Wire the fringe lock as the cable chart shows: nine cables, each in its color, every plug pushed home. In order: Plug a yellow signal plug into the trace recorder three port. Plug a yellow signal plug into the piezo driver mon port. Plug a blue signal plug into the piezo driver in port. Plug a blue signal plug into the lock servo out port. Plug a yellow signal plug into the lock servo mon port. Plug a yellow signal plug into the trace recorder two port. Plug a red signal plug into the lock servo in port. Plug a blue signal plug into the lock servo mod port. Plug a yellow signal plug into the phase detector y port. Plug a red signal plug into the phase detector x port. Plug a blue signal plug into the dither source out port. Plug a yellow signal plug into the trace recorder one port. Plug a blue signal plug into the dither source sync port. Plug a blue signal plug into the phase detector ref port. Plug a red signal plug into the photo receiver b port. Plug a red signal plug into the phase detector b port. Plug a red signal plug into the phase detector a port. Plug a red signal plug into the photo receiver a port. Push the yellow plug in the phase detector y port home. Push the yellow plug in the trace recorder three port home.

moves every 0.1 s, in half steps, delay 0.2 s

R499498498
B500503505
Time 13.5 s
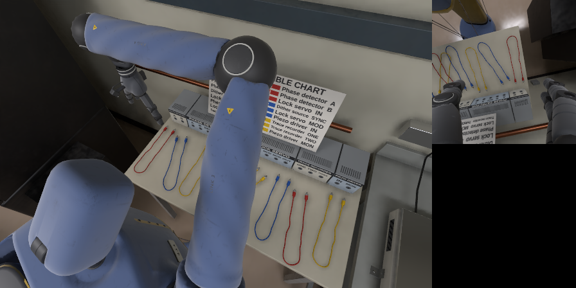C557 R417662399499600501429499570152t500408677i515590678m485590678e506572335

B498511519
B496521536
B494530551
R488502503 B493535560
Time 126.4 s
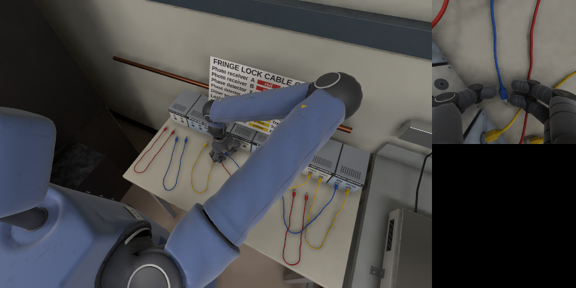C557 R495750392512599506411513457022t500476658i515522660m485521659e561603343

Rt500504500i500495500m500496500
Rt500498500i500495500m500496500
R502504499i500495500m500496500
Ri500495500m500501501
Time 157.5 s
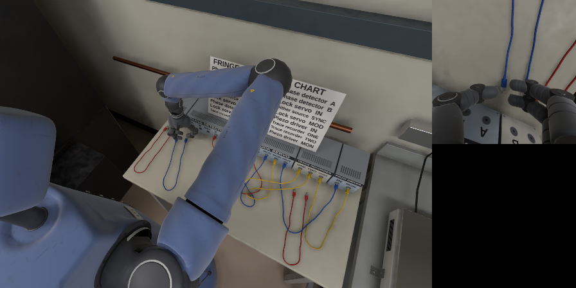C557 R440742417498600500400498508016t500480658i515519660m485519660e529612371

R496526501
R497522499
R496514498
R494506499
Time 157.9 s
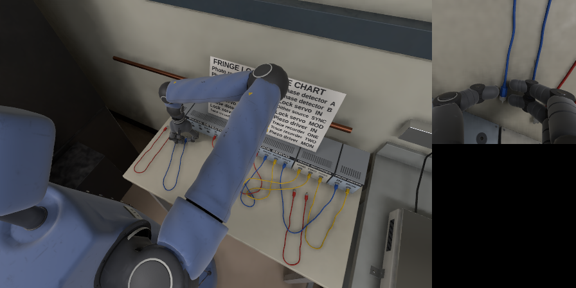C557 R440750416499600500400499508016t500480658i515519660m485519660e528617372

hold
R496500498
Rt500504500i500496500m500496500
Ri500495500m500495500
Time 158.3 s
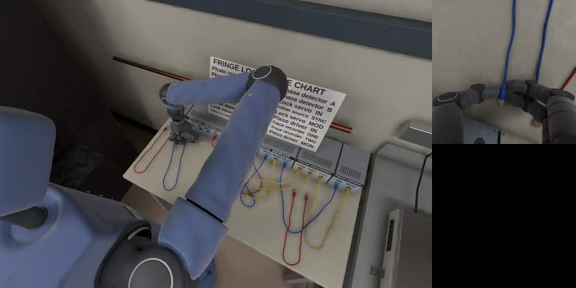C557 R440751416498600500400498508016t500480658i515518660m485518660e528619372

Rt500504500i500495500
Rt500504500i500495500m500495500
Rt500498500i500495500m500501500
Rt500499500i500499500m500499500
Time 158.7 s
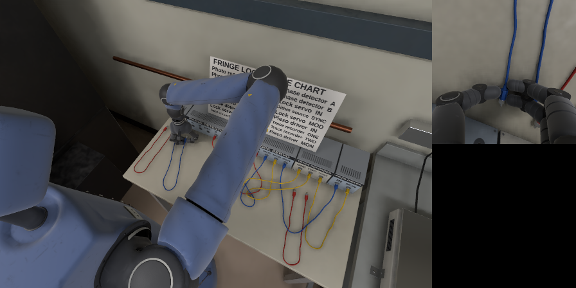C557 R440751416498600500400498508008t500483658i515514660m485515660e528619373

Rt500506497i500495497m500495497
Rt500513494i500491495m500489495
Rt500516491i500488493m500487493
Rt500515491i500488493m500487493
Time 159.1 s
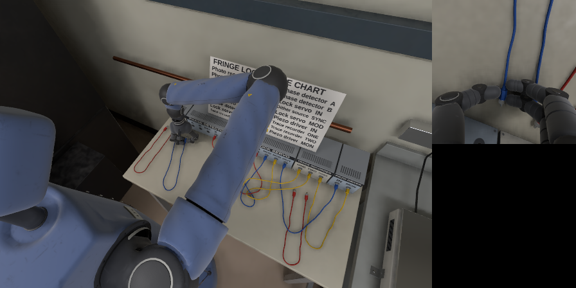C557 R440751416498600500400498508006t500484658i515512660m485513660e528619373

hold
Rt500513493i500489494m500488494
R497494499t500510495i500491496m500490496
R499488498
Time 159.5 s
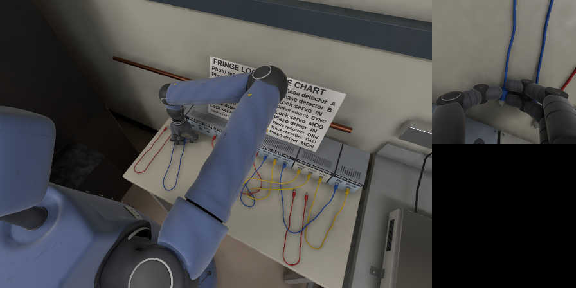C557 R440751416498600500400498508004t500485657i515511659m485513659e528619373

R504472492
R513456484
R527440472e533458473
R538434460499500498500e543448464
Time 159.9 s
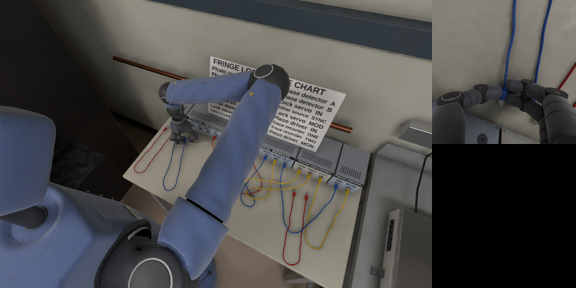C557 R441747415499600500400499508004t500485658i515512660m485513660e528617372

R553440453498506494500t500512494i500490495m500489495e544450461
R564452448496514491500t500513493i500489494m500488494
R574464446496520486500t500515492i500487493m500486493e529442464
R581476446494524484500t500515491m500485492e518432466
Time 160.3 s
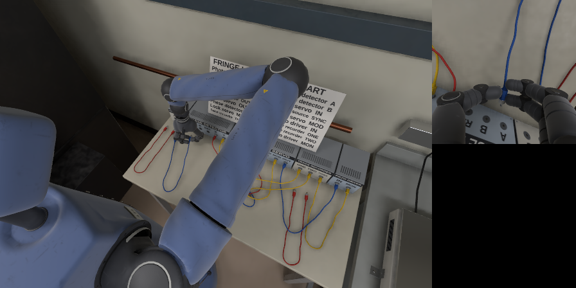C557 R451735406501600500401501511004t500485658i515512660m485513661e537606364

R584490446493526483500i500486492e520452469
R587500447493526483500e529480471
R593506452494526484500e532488469
R598510463496522486500e531482467
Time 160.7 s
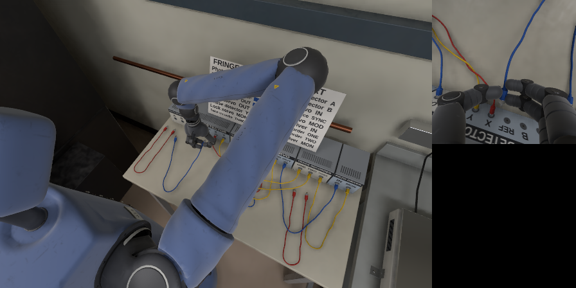C557 R469731394511599496405512528004t500486658i515511660m485513660e543595357

R599520487496512491500t500514492i500488493m500487493e534494468
R594528507t500515491i500487493m500486492e541514468
R577534521t500514492i500488493m500487493e535526477
R561532529t500515491i500487493m500486492e523526487
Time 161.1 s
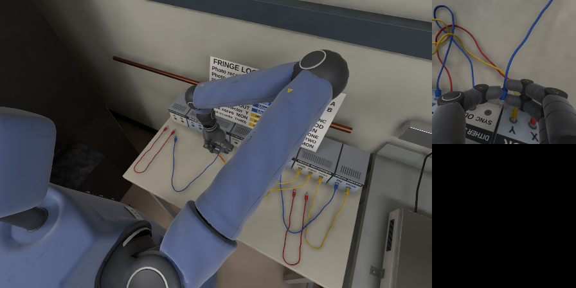C557 R491735389518598492410520540003t500486658i515511660m485513661e550592349

R536524529
R519516521
R507508510t500514492m500487493
R499502503t500511494i500490495m500489495
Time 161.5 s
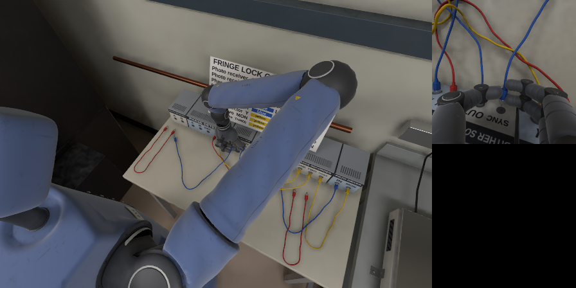C557 R503742395518598491410520539003t500486658i515511660m485513660e556596346

R497498499502500499500
hold
Rm500489494
hold
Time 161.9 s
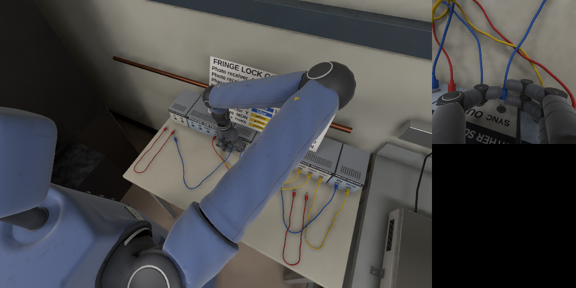C557 R503743396518598492410520540004t500485658i515511661m485513661e556597346

R499498503502498499500
R501496509503494498500
R502496511
R502498511
R502498511
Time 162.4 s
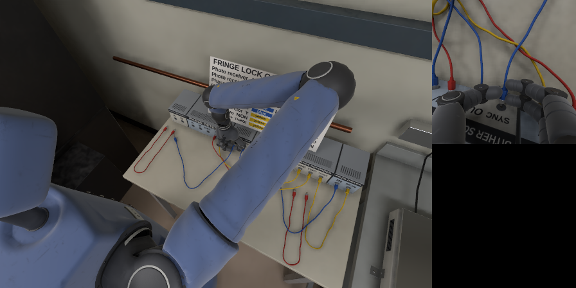C557 R504743397519598493410520537004t500485658i515511661m485513661e556597346

R504496514t500512493i500490494m500488494
R508496519t500514492i500489494m500487493
R508496523t500515490i500487492m500486492
R507496517t500516490m500485492
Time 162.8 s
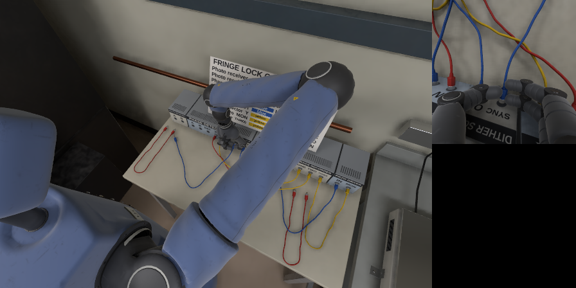C557 R505743399519598493410520537003t500486659i515511660m485513661e555598347

R506496516
hold
hold
R498498508500500500500t500514491i500489494m500487493
R495498503t500507495i500496497m500494496
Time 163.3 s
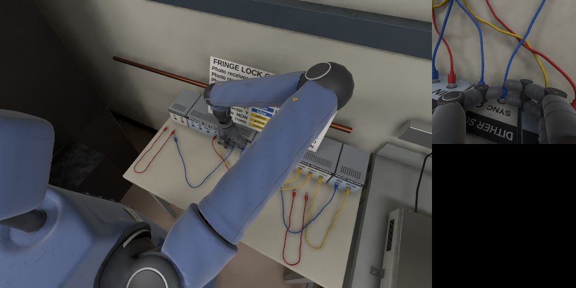C557 R505742400519598493409520537003t500486659i515510660m485512661e555598347

R494496502t500498499i500505499m500503498
R494492502t500495500i500508500m500506499
R491482501t500495500i500509501m500507500
R486470497t500495500i500505501m500507501
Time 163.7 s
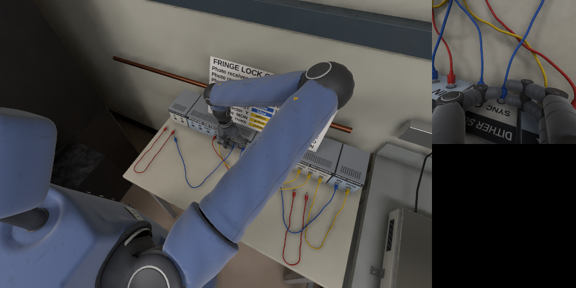C557 R505742400519598493409520537006t500484658i515512659m485513659e555598347

R473456492t500498500
R457452490m500501500e482470505
R436464505500494500500t500501500m500499500e467476522
R420482517499486503500m500498500e458496538
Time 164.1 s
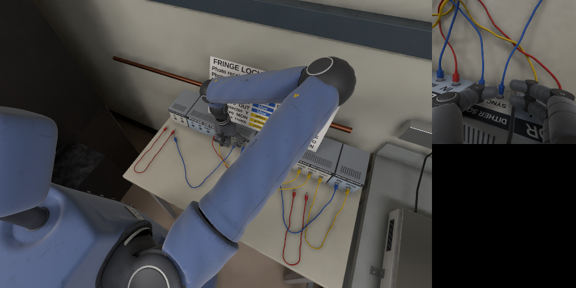C557 R501736399519598494409520537018t500479658i515519660m485520660e554594346

R415496523497478507500e459506539
R411502526498470508500e460506537
R405502527499468510500e460512537
R402498530499470510500e453510538
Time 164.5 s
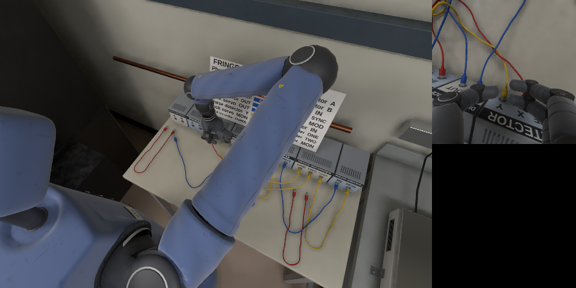C557 R485733403517598495405518525016t500480658i515519660m485519660e546591353

R400498531499470510500e449508539
R401500532501470509500
R401500532501470509500
R401500532499468510500
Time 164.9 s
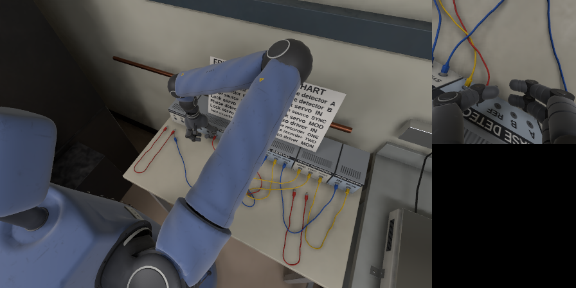C557 R464733409511599498401511502016t500480658i515519660m485519660e534592362

R402500530499468510500e446510534
R402498530501470509500e445508532
R409496530501472509500e447510528
R420498525501476509500e455510523
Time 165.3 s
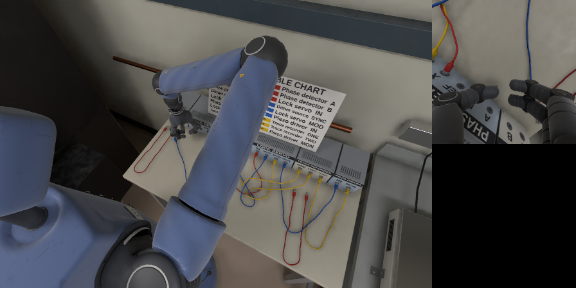C557 R443733417505600499402505479016t500480658i515519660m485519660e522594370

R437498521500482507500e466510518
R452500515501486504500
R472500509
R488498501501498502500
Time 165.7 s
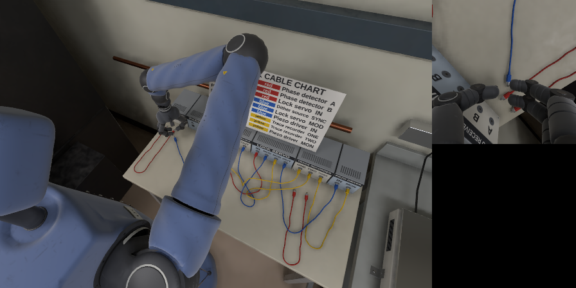C557 R427733422500600499407500463016t500480658i515519660m485519660e511595375

hold
hold
R498518487500498500500
R499540477500496500500
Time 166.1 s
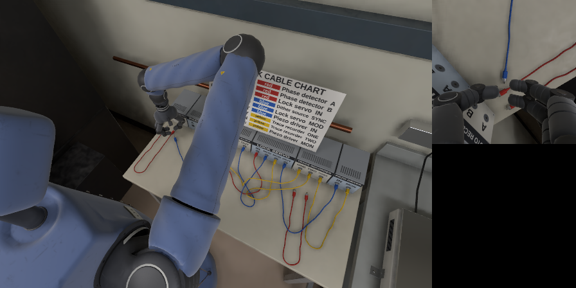C557 R425733423499600499408499461016t500480658i515519660m485519660e509596377

R499550474
R500546478
R501542487
R499538496e497526507
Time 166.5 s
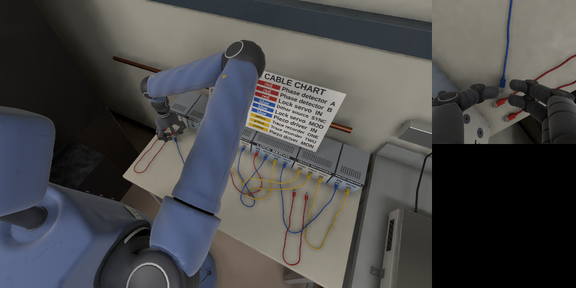C557 R425742418499600499409499460016t500480658i515519660m485519660e510601377

R498530501
R498520501
R498510501
R497506499
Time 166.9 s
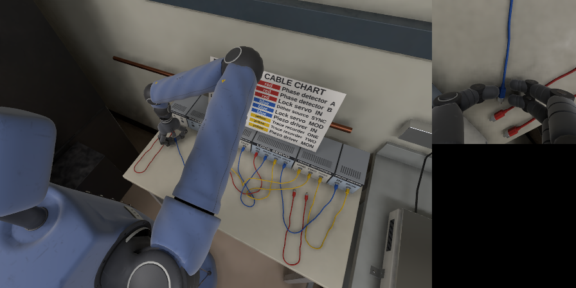C557 R425750418499600499409499460016t500480658i515519660m485519660e509606379

hold
hold
Rt500504500i500496500m500496500
R499498498i500495500m500495500
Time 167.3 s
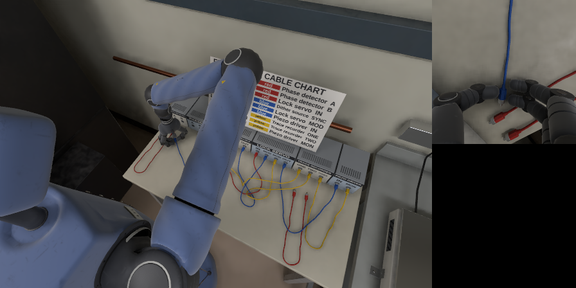C557 R425751418499600499409499460016t500480658i515519660m485518660e509608379

R499500498t500504500
Rt500504500i500495500m500495500
Rt500498500i500495500m500501500
Rt500499500i500499500m500499500
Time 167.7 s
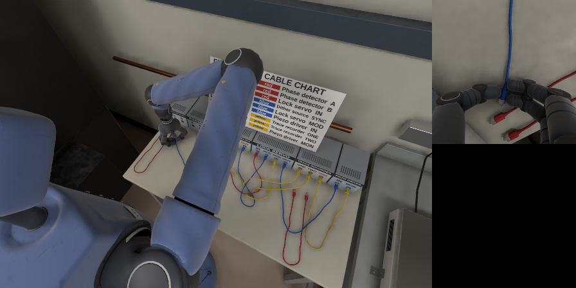C557 R425751418499600499409499460008t500483658i515514660m485515660e509608379

Rt500506496i500495497m500495497
Rt500513493i500492495m500490495
Rt500516491i500488493m500487493
hold
